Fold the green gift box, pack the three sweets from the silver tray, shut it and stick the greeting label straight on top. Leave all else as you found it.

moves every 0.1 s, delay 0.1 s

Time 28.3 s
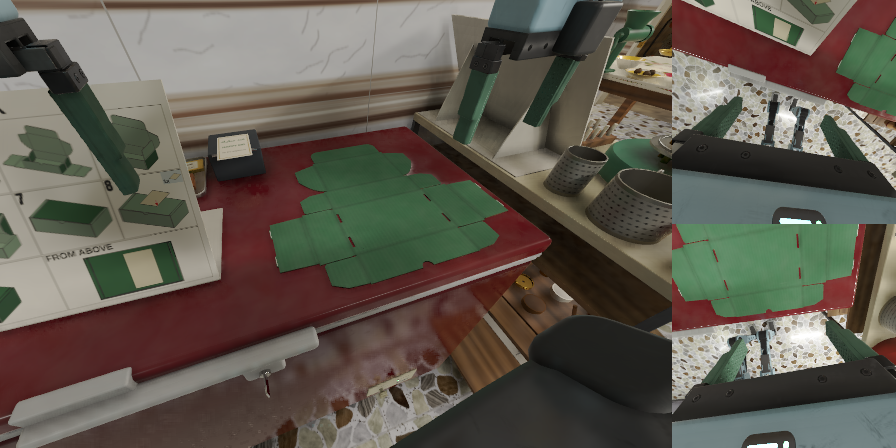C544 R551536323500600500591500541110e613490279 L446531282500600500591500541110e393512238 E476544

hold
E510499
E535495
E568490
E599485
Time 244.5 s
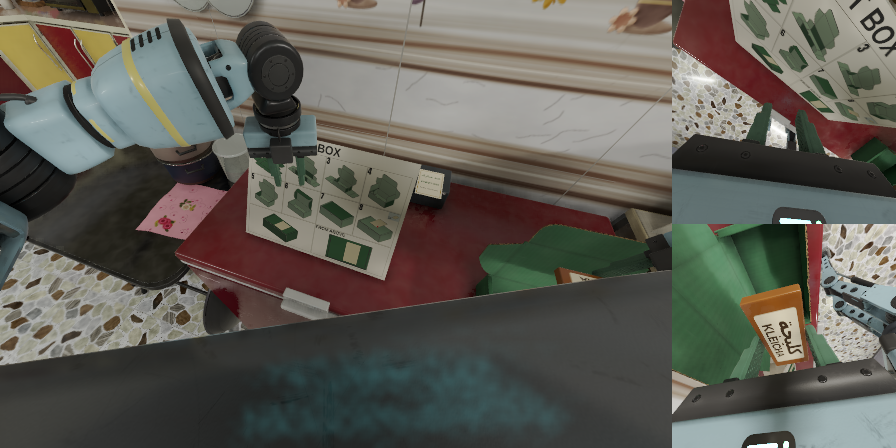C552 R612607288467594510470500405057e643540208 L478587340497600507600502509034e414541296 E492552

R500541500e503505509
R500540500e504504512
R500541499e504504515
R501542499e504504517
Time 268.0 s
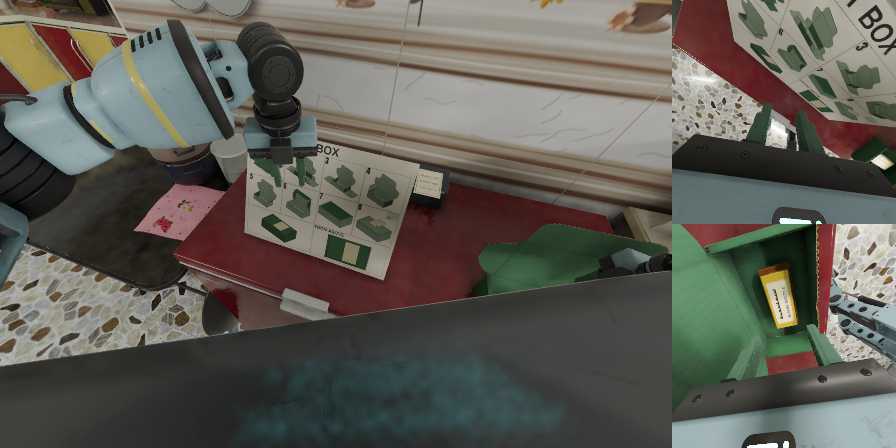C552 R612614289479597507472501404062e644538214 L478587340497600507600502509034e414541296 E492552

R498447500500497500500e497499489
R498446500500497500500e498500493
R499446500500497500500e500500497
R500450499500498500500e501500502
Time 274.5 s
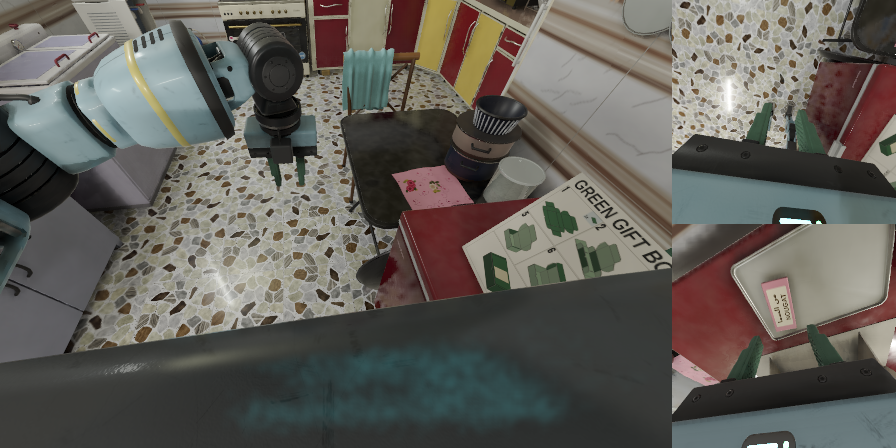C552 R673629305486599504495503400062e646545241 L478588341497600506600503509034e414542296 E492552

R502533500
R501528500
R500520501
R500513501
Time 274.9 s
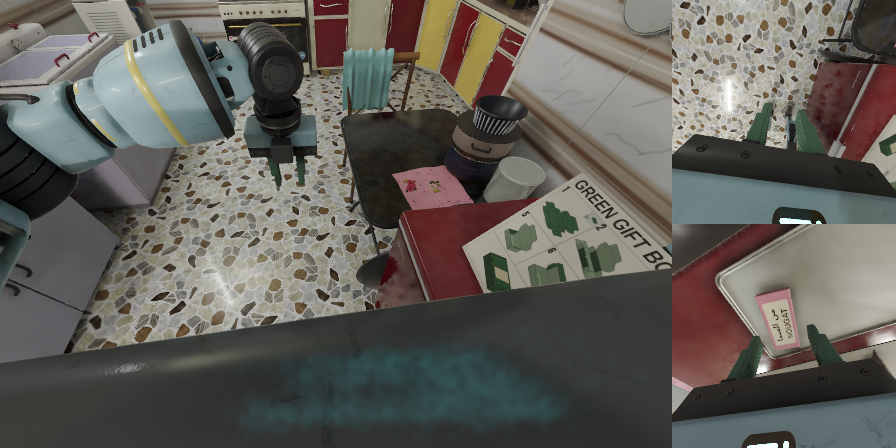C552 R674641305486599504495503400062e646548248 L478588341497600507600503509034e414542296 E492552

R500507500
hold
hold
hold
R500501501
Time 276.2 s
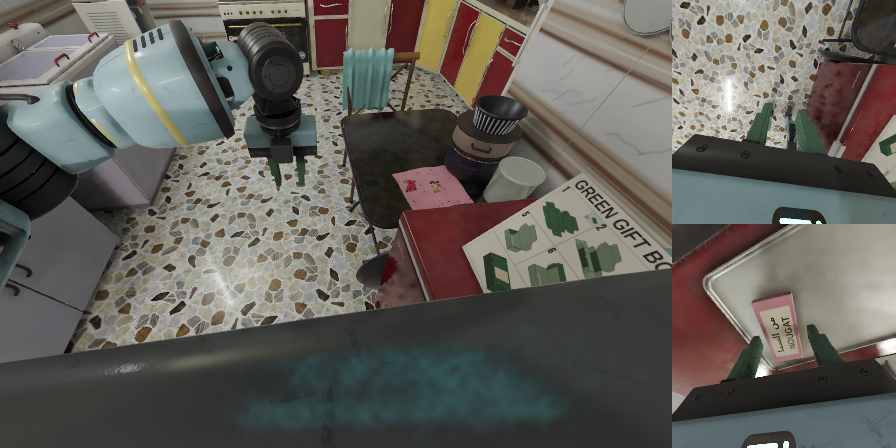C552 R674648306486599504495503400062e645550252 L478588341497600507600503509034e414542296 E492552

R499505500501500500500
R499505500
R500505500
R500505501
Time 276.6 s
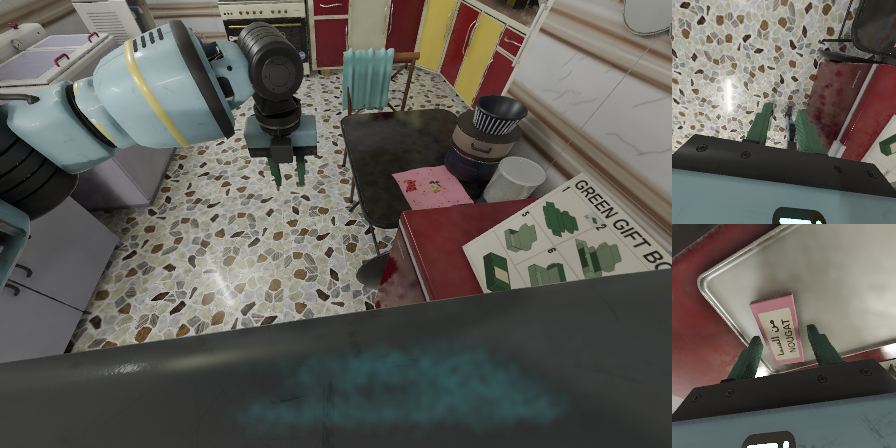C552 R673650306486599505495504400062e644551253 L478588341497600507600503509034e414542296 E492552

R500506501
R499506500
R499505500
R500500500
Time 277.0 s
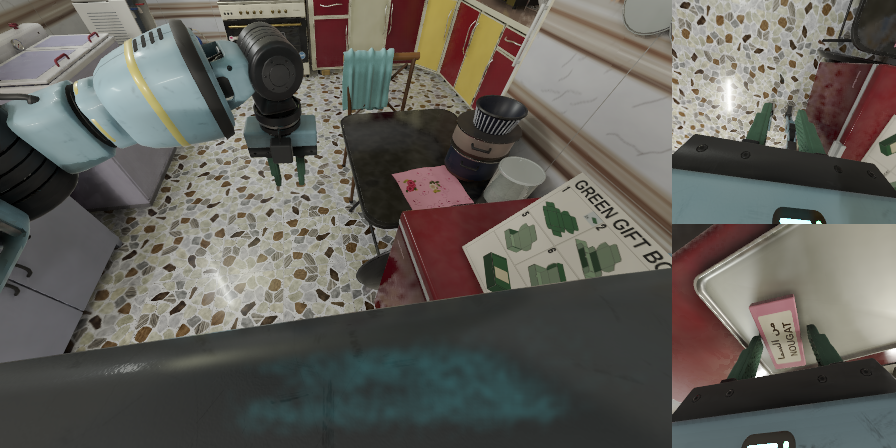C552 R674652307486599505494504400062e644552254 L478588341497600507600502509034e415542296 E492552

R499500500
hold
hold
hold
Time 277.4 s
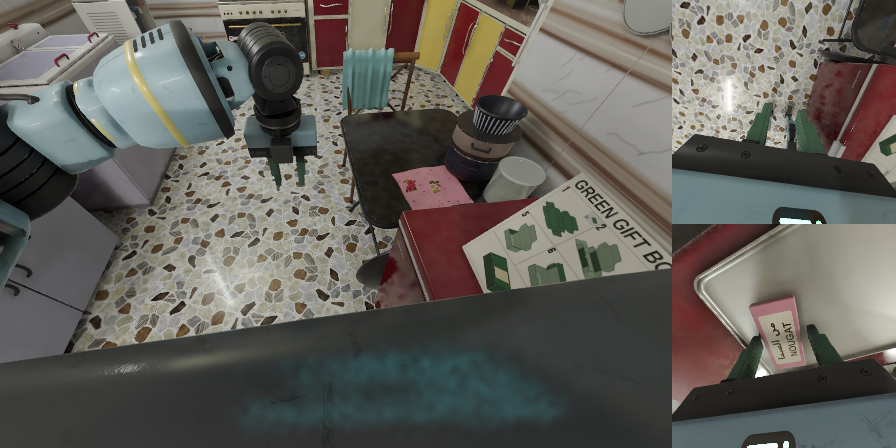C552 R673651306486599505495504400062e644552253 L478588341497600507600503509034e414542296 E492552

hold
R500500501500500500496
hold
R499500500500500500496
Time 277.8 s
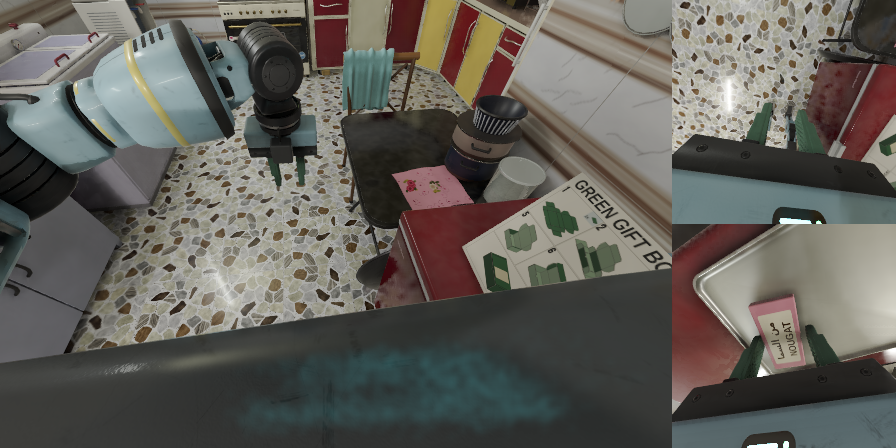C552 R673651307486599505495504400058e644552254 L478588341497600507600503509034e414542296 E492552

hold
R500500500500500500496
hold
R500500500500500500496
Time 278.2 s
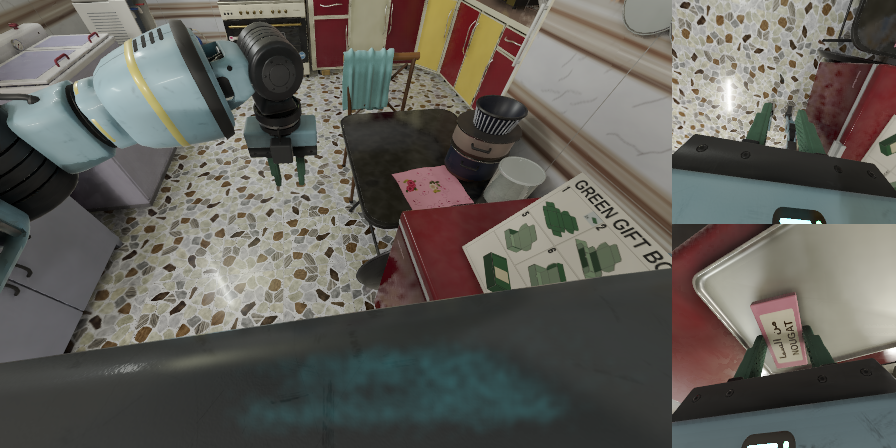C552 R673651306486599505495504400049e644552253 L478588341497600507600503509034e414542296 E492552

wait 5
R501494500 L498500500500501500500
R501487500 L496500500500502500500
R500480500 L494500499500503500500
R499475500 L492500499499504500500
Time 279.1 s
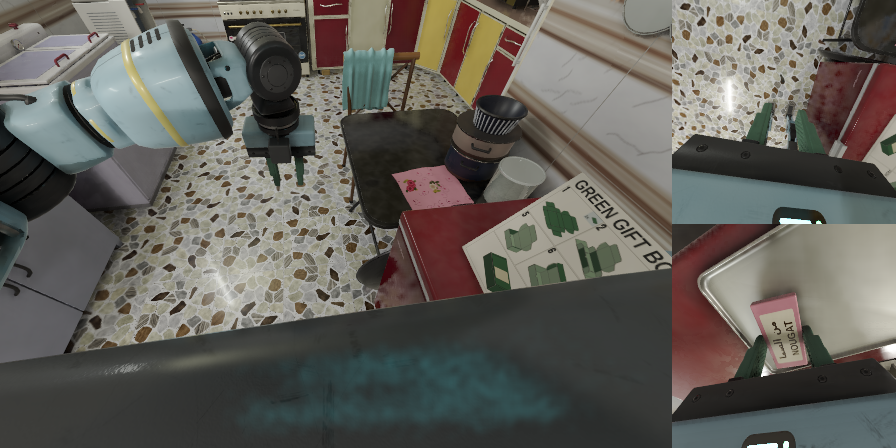C552 R673648306486599505495504400049e645549250 L477588341497600507600503507034e413542296 E492552

R499473499500497500500 L492500500499504500500
R499472499500493500500 L492499500500504500503
R499473499500487500500 L491499499500504500500
R499472498500483500500 L491499499500504500495
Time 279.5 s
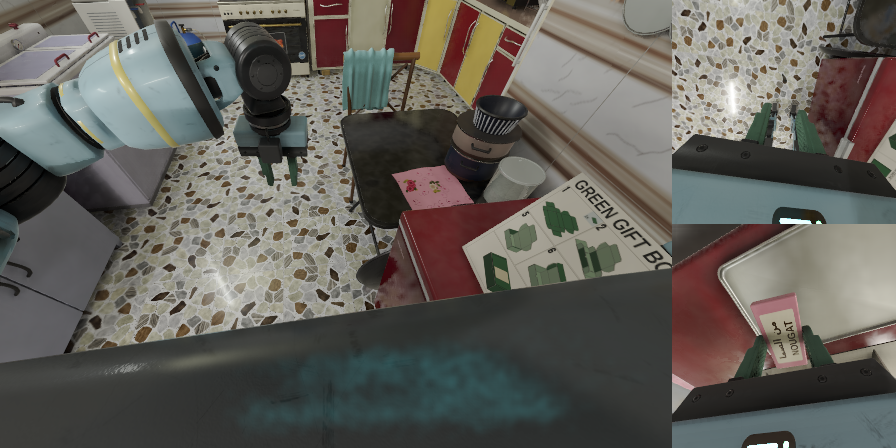C552 R673636306486599504502504400049e646546244 L473587340497600506600503500037e410542295 E492552

R499472498500482500500 L492499499499504500500
R499472499499482500500 L492499500499504500500
R499473499499482500500 L492500500499505500500
R498473498500481500500 L492500499500505500500
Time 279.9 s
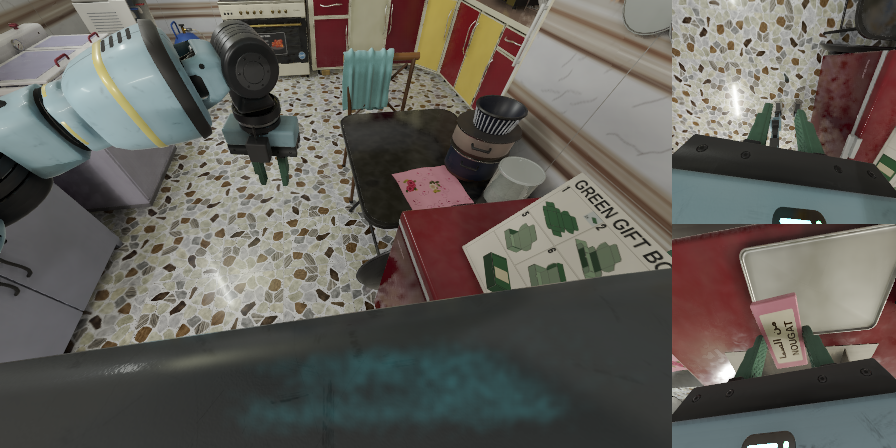C552 R672623306486599500529504404049e646544241 L469587340498600505600502494032e407542294 E492552

R498473498500481501500 L491500499500504500500
R497474498500482501500 L491499499500504500500
R496475498499482500500 L492499499499504500503
R495476498499482500500 L492499499499504500500
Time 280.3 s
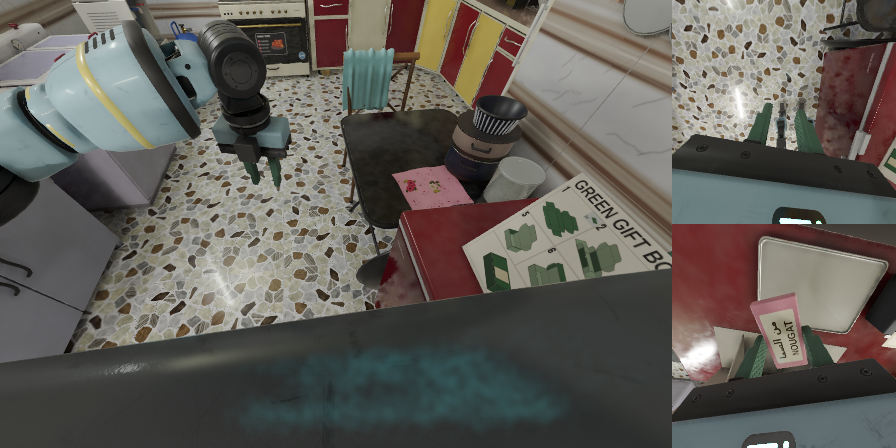C552 R671612305486599496555504417049e647542238 L466587340498600505599502487032e404542292 E492552

R495477497500482500500e500501495 L492499499499504500496
R496477497500482500500 L492499499500504500495e494498497
R496476497500482500500 L491500499500504500500
R496475498500482500500 L491497500500504500500
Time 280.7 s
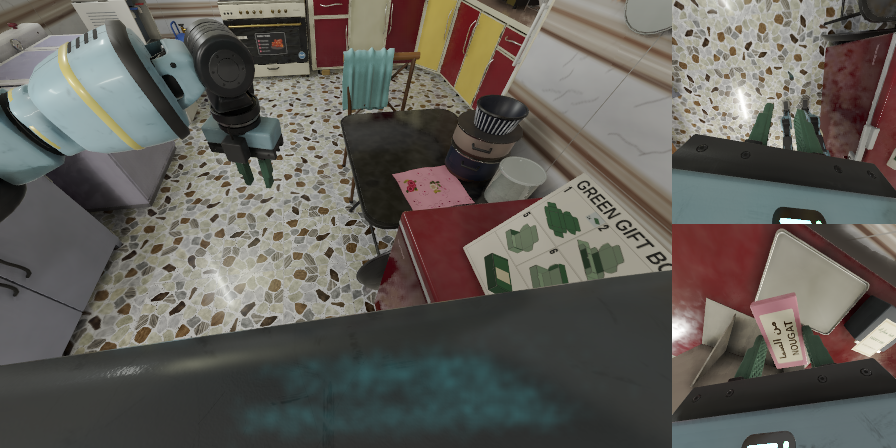C552 R669601303488599492576504435049e647541236 L462586339499600505598502481030e401541290 E492552

R496478497499482500500 L491504499499504500500
R496477498500482500500 L492500500500504500500
R495476497500481500500 L492498499500504500503
R494478497500481500500 L492499499499505500500
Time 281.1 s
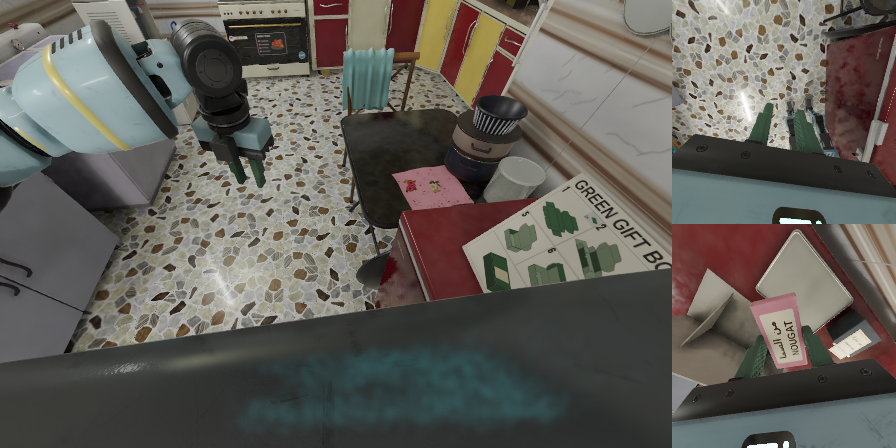C552 R668591302491599489591504458049e647541235 L458586339499600504597502475031e398542289 E492552

R491482497500482500500 L491499499499505500496
R487486497499482500500e500502497 L491500499500504500495
R484488495499482500500 L492500499500504500500
R482490494500482500500 L492499500499504500500
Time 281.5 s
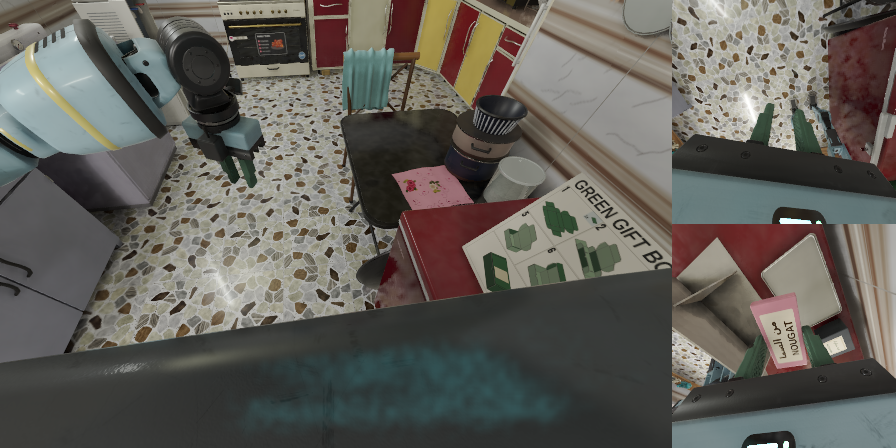C552 R663583301495599487599503486049e647541234 L455586339499600504595502468028e396542288 E492552

R482491494500482500500 L491499500499504500500
R482491494500482501500 L491499499500504500500
R482491494500482501500e499492492 L492500499500504500500
R482492493500482500500e498486491 L492500500500504500500
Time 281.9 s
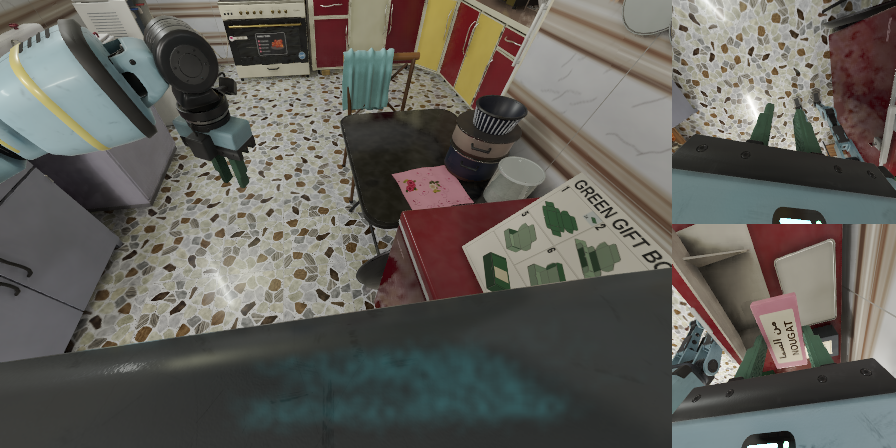C552 R655579298498599486599504513049e646539230 L451586339500600503593502462028e393543287 E492552

R482492494500482500500e498485492 L492499500499504500500
R481492494500482500500e498485493 L491498499499504500503
R479493495500481500500e497484493 L492498499500504500500
R477496496499482500500e497483495 L492502499500504500495
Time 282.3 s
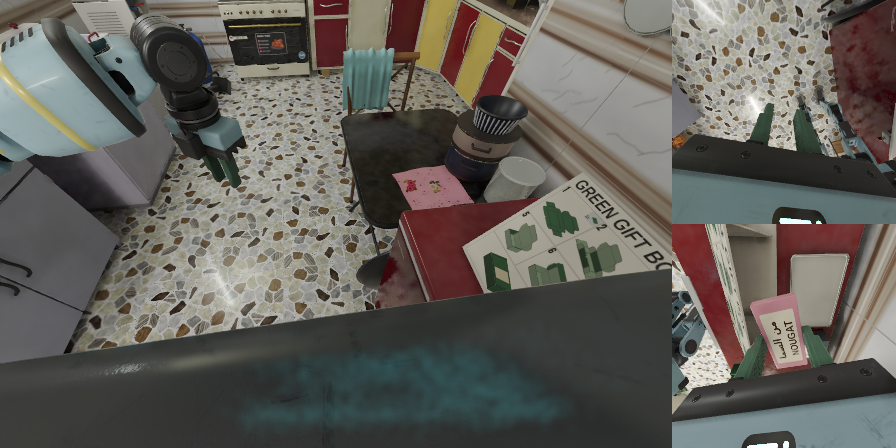C552 R647576296503599486591503541049e645532226 L447585338500600502590501457031e391542285 E492552

R474498497499482501500e497486497 L491501499499504500500
R473498497500482501500 L492497500500505500500
R472501497500482500500 L492502499499505501500
R473500497501482500500 L492499500500504501500
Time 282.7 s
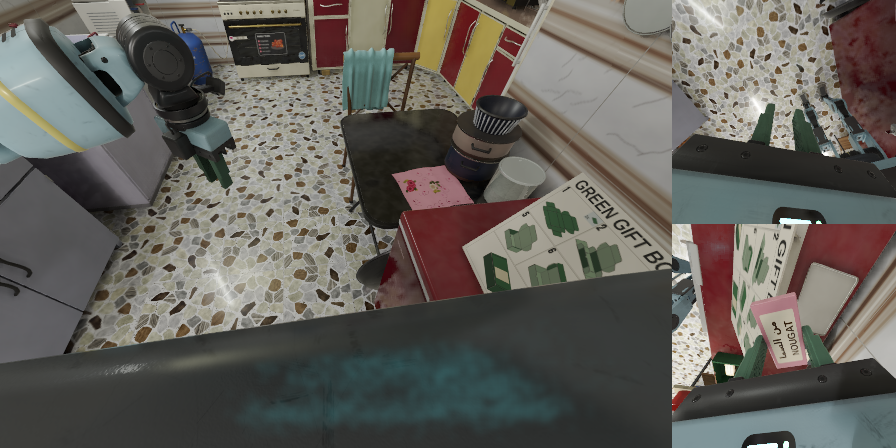C552 R635575294507599487577504564049e645528225 L444585338500600501587501451026e389543284 E492552

R473502497500482500500 L492499500500504500500
R473502497500482501500 L492500499500504500503
R472501497500482501500 L492500499499504500500
R472500497500482500500 L492499499499504500497
